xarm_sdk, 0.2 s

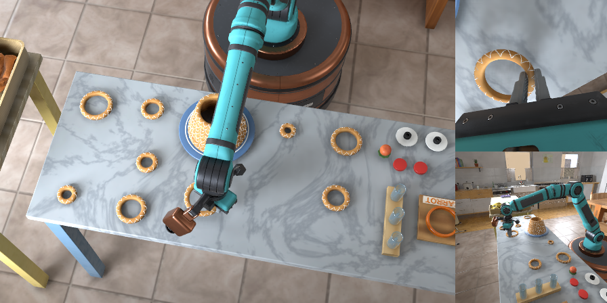R 942 84 40, 0 0 -100, 31 95 0, 14. Camera 1485 315 1620, -41 -15 -90, -33 95 -1
arm.set_servo_cartesian([941.8, 84.3, 39.9, 180.0, -0.1, 162.1])
arm.set_gripper_position(106)

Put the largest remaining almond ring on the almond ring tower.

arm.set_servo_cartesian([941.6, 84.0, 85.5, 180.0, -0.1, 162.8])
arm.set_gripper_position(71)
